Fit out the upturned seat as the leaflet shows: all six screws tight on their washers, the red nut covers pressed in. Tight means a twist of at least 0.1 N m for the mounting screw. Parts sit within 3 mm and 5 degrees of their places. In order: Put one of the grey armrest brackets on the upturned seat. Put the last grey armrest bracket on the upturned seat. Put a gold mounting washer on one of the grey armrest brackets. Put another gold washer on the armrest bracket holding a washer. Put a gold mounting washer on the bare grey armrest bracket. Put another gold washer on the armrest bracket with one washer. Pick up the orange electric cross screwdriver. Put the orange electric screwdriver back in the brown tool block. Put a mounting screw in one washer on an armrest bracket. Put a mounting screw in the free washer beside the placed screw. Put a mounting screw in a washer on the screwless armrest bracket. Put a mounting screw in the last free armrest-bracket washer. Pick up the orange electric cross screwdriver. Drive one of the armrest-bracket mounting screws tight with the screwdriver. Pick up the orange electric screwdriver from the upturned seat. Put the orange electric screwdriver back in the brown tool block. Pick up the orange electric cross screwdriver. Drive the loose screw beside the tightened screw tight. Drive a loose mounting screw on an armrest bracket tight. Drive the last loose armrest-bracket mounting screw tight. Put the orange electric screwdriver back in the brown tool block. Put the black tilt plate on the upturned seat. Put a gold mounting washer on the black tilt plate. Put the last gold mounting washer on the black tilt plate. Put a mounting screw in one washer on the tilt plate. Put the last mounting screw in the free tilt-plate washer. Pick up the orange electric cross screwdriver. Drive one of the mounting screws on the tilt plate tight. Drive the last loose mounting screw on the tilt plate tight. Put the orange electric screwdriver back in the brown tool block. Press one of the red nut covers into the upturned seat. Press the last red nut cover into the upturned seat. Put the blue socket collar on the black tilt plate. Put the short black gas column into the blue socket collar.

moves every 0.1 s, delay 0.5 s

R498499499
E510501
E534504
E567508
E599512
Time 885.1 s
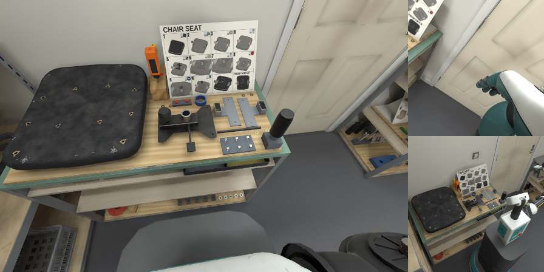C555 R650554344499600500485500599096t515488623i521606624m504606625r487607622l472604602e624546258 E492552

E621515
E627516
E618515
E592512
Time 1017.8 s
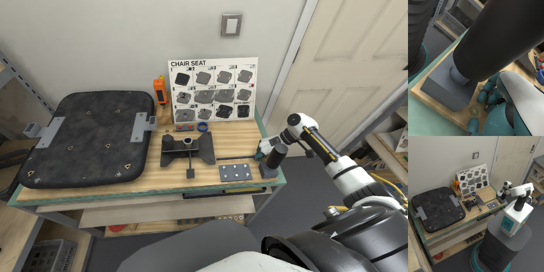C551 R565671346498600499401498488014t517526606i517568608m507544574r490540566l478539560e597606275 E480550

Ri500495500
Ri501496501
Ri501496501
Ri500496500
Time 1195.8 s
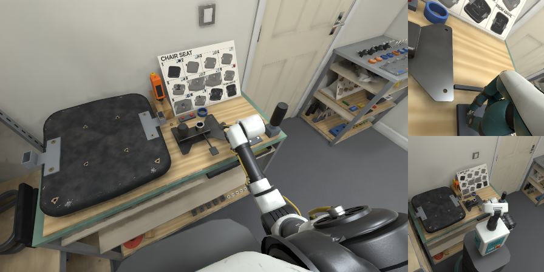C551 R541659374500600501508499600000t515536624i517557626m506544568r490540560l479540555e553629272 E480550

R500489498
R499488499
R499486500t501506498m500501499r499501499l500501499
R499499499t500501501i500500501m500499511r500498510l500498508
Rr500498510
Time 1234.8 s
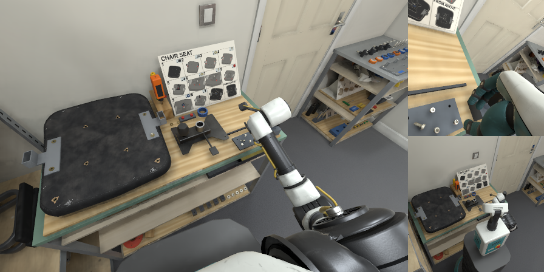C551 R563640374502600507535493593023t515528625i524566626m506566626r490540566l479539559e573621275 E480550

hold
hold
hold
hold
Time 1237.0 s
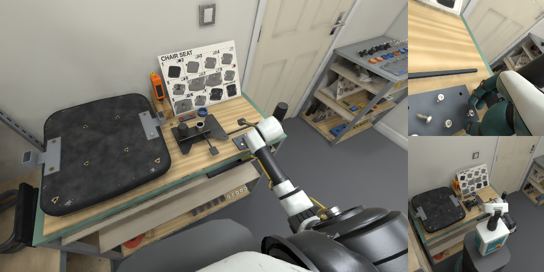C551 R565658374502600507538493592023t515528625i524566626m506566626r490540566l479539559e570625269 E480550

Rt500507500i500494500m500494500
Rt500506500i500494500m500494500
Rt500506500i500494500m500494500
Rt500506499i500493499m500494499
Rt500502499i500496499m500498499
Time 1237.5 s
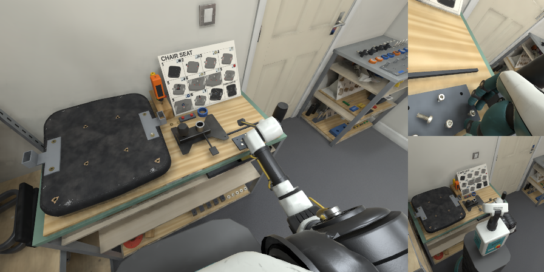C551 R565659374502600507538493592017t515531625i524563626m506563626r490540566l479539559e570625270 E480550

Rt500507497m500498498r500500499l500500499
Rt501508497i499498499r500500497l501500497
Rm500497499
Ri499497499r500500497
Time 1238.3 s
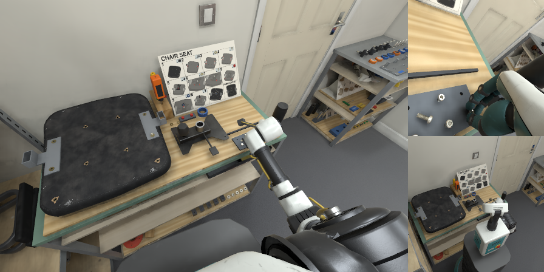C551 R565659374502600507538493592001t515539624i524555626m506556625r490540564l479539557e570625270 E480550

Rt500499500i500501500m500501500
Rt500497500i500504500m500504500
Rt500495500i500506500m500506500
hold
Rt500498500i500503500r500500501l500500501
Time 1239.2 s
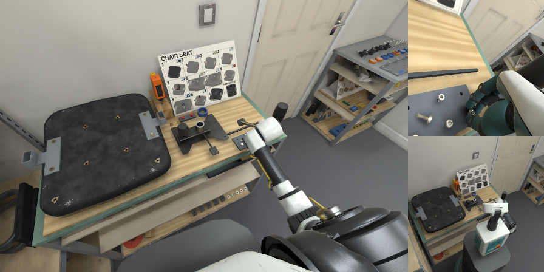C551 R565659374502600507538493592008t515536624i524559626m506559626r490540562l479539556e570625270 E480550

Ri499499500
hold
R499499500
hold
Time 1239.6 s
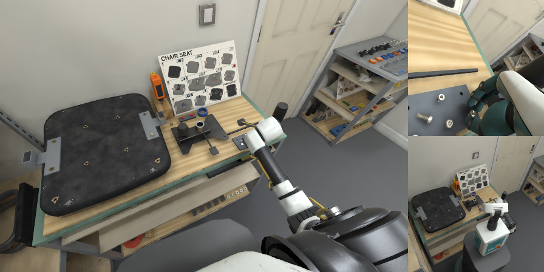C551 R565659374502600507538492592013t515533624i524562626m506562626r490540564l479539558e570625270 E480550

Rt500499500
hold
hold
R499500499
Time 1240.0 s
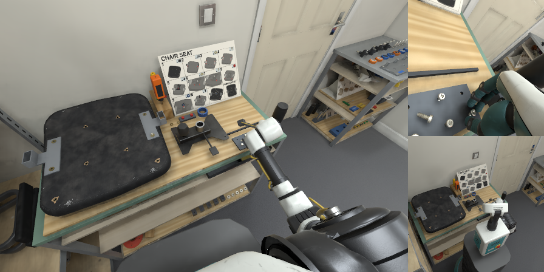C551 R566659374502600507538492592013t515533624i524561626m506561625r490540566l478539559e570625269 E480550

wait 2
Rt500504500i500493499m500495500
hold
Rt500505500m500495500
Rt500506500i500495500m500495500
Rm500495500
Rt500504499i500500499m500499500
Rt501507497i499499499m500499498r500500498l501500499
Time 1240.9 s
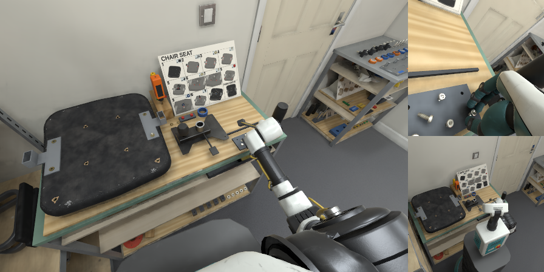C551 R565659374502600507538493592009t515533624i524557626m506559625r490540566l478539559e569625270 E480550

Ri499500499r500500497l501500497
Rt501509497i499497499m499496498
Rt500507499i499495499r500500497
Rr500500497l500501498
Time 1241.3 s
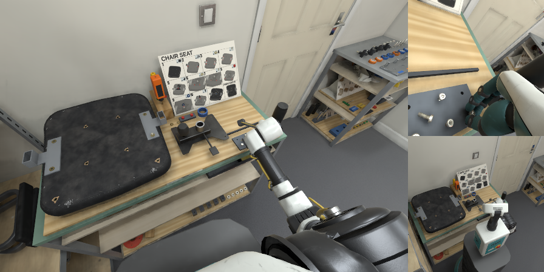C551 R565659374502600507538493592003t515535626i524553626m507554626r490540566l478539559e570625270 E480550

hold
hold
R500499500i500498499r500501499l500501499
R500498499
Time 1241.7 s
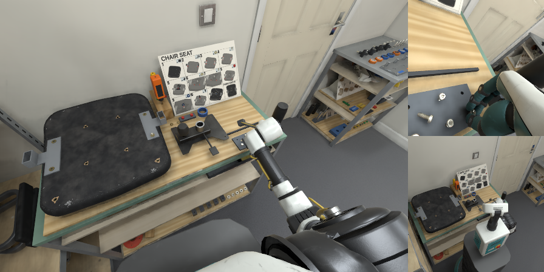C551 R565660374502600507538493592002t515537624i523554625m506555625r490540563l479539556e569625270 E480550

hold
R499497499
R499496499t499506498m500495498r500501499
R499496499
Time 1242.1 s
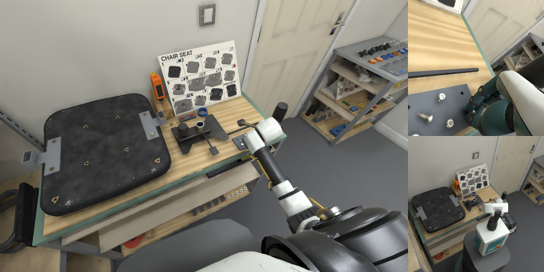C551 R565659374502600507538492592001t515538625i523552625m506555625r490540560l479540555e569625270 E480550

hold
R499497500
hold
hold
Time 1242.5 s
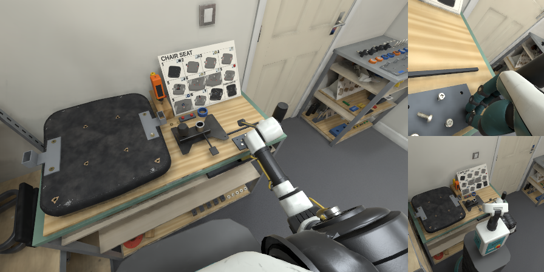C551 R566659374502600507538493592001t515538625i524552625m506555625r490541560l479541554e570625269 E480550

hold
hold
R499498499
R499497499
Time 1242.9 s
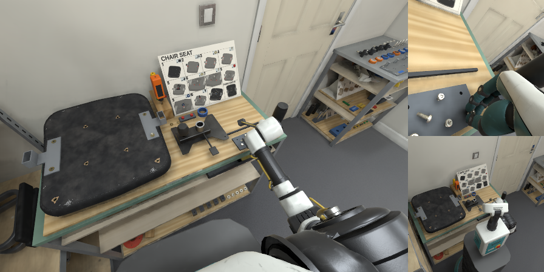C551 R565659374502600507538493592001t515537625i524552625m506555625r490542559l479541554e570625269 E480550

R499496499
R499495499
R499494499
R499492499
R499490499
R499489499
R499488498
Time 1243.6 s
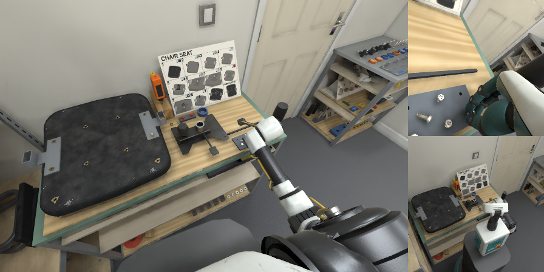C551 R565658374502600507538492592001t515537625i524552625m506555625r490542559l479541554e570625269 E480550

R499487498
R499490498
hold
hold
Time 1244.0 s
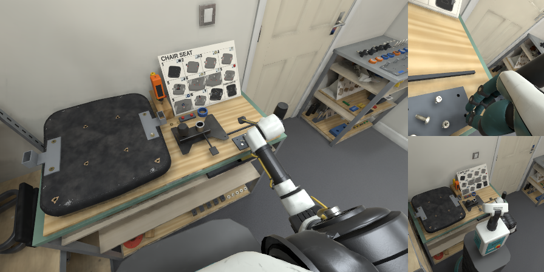C551 R565655374502600507538492592001t515537625i524552625m506555625r490542559l479541554e571624270 E480550

hold
R496491500500498500500
R491483500500496500500
R485473500500493499500
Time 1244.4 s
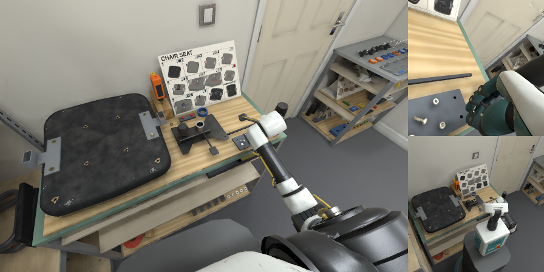C551 R565651373502600507538492592001t515537625i524552625m506555625r490542559l479541554e572624270 E480550

R480469500500490499500t498506498m500496499
R475471504500487500500
R471476509499484500500
R469482513499483500500
R469488515500483500500
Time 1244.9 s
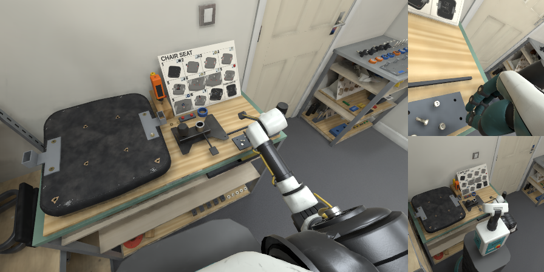C551 R563647373502600507534493594001t515537625i524552625m506555625r490542559l479541554e572623271 E480550

R470492517500483500500
R471494518500483500500
R471495518500483501500t500505498m500495497
R470495518500483501500t500504499
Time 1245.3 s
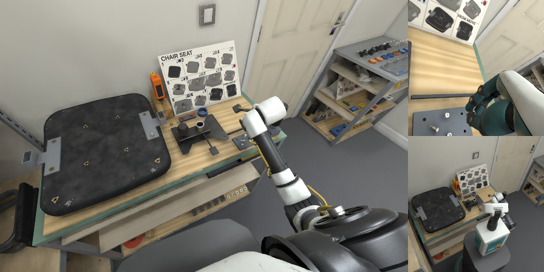C551 R553637376501600507515493599001t514538625i524552625m506555626r490542559l479541554e568623277 E480550

R470495519501483500500r500500501
R470494519501483500500l500499501
R470495518500484500500i499499500
R470495517500484500500
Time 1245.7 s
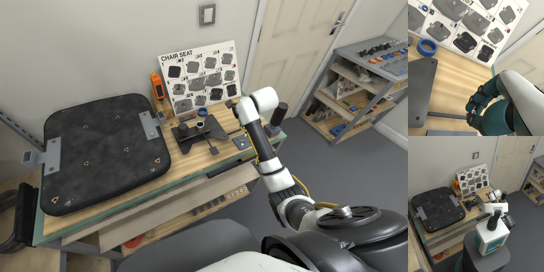C551 R541634384500600507491493599001t514538625i524552625m506555626r490542559l479541554e559622284 E480550

R471494516501483501500
R472493516501483501500t501506498
R471493516500483500500t501507498i500498499
R469494516500484500500l500500499
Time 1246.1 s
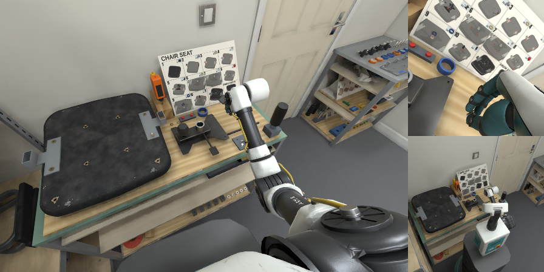C551 R529633392498600506468493594001t514536625i524552625m506555625r490542560l479540554e550619293 E480550

R470495516501484500500r500500499
R471495516501484500500
R474495515500485500500
R478495512500487500500
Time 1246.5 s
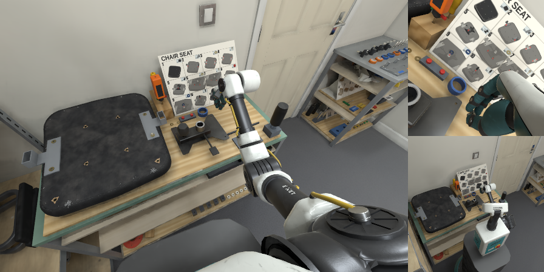C551 R517631399496600505446493584001t514537625i523552625m506555625r490542560l478540555e542613301 E480550

R483495509501490500500
R488496506501493501500
R493497503
R497498500500499500500
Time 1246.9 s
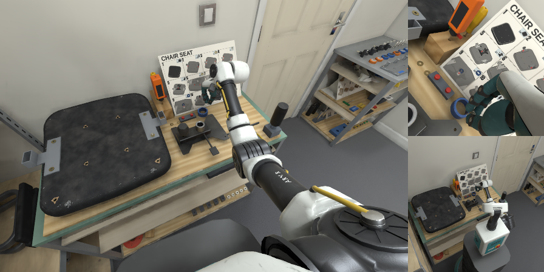C551 R508632412495600504428494569001t515537625i524552625m506555625r490542559l478540554e537605316 E480550

hold
hold
hold
hold
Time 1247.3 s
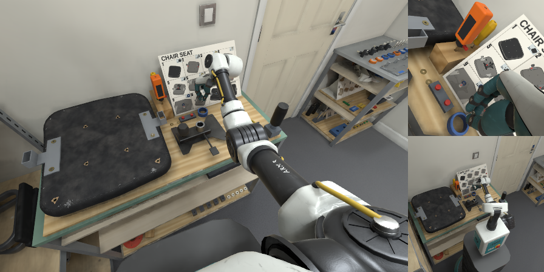C551 R502631416494600504420493559001t515537625i524552625m506555625r490542559l478540554e532596322 E480550

hold
R500497498
hold
hold
R500498498
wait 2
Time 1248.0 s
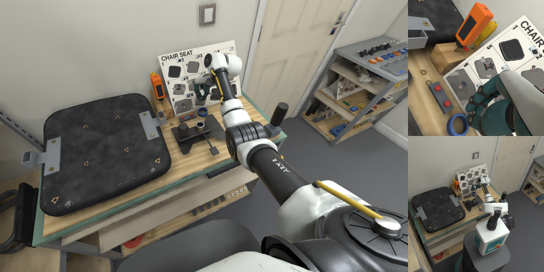C551 R502631416494600504420493559001t515537625i524552625m506555625r490542559l478540554e531594323 E480550

R500497494
R501497489
R502496483
R502495479
R501494478
R501495480
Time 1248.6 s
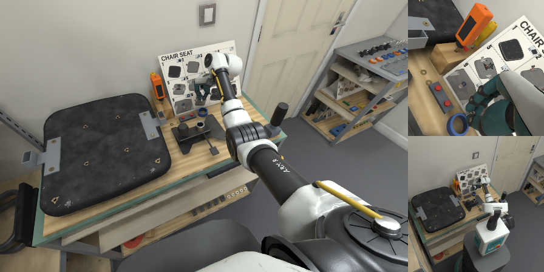C551 R502631416494600504420493559001t515537625i524552625m506555625r490542559l478540554e531595323 E480550

R500496485500500500500
R500497489
R499497493
hold
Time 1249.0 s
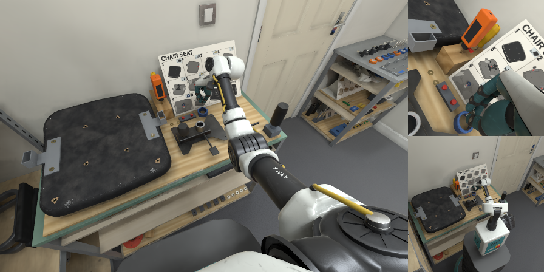C551 R503630409494600504420493559001t515537625i524552625m506555625r490542559l478540554e533601319 E480550

hold
hold
B500500504
B500500515
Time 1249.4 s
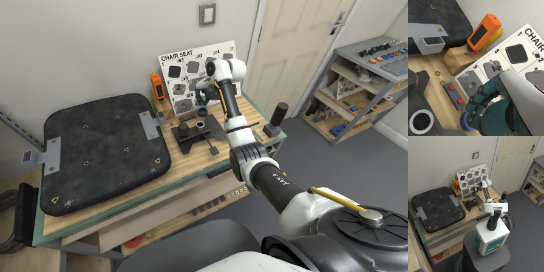C551 R500627399494600504420493559001t515537625i524552625m506555625r490542559l478540554e531605309 E480550

B500501531
B501501546
B501501558
B501501565
B501501566
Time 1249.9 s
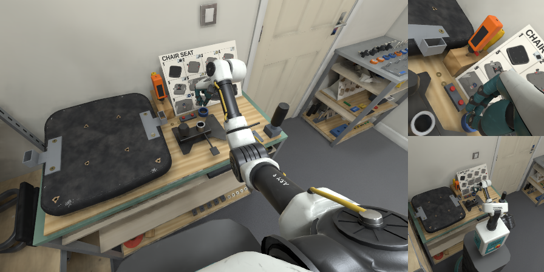C551 R499627398494600504420493559001t515537625i524552625m506555625r490542559l478540554e531606309 E480550

B501501563
B501501557
B501501545
B500500530
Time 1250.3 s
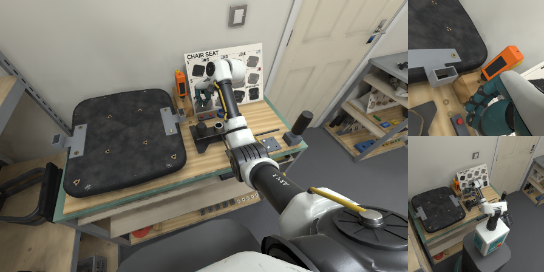C551 R493625403494600504418493556001t515537625i524552625m506555625r490542559l478540554e531603314 E480550

B500500514
R501498498501500501500
hold
hold
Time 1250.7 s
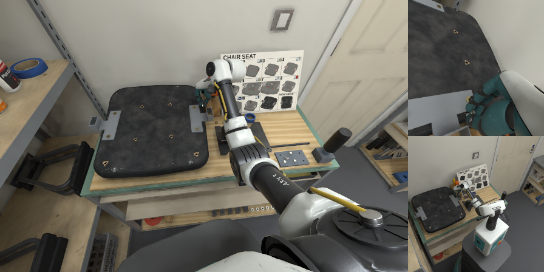C551 R496628403494600504418493557001t515537625i524552625m506555625r490542559l478540554e531607313 E480550

hold
R499500503
R499503508
R499506513
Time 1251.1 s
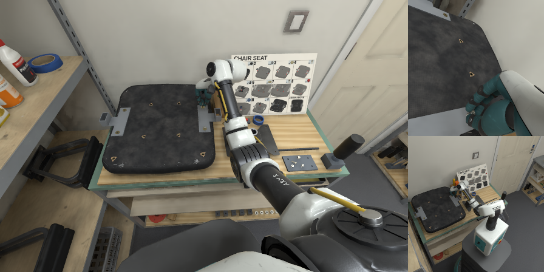C551 R499628403494600504420492559001t515537625i524552625m506555625r490542559l478540554e532607313 E480550

R498508517
R498508517500500500500
R497507515
R498505511
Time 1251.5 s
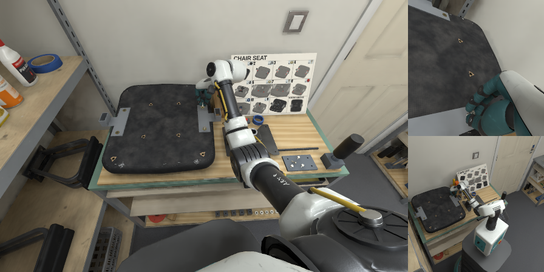C551 R499629404493600504420492559001t515537625i524552625m506555625r490542559l478540554e532607313 E480550

R499502508
R500500504
hold
hold
